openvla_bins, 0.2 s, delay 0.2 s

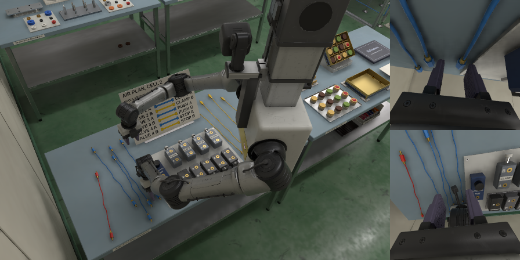R -297 40 1525, -5 65 76, 82 -41 40, 38. L -184 310 1566, 26 90 36, 83 -40 40, 37. Base. Camera 1422, 4 -65 -76

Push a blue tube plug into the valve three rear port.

128 128 128 128 128 128 102 128 128 128 128 128 128 50 128 128 128
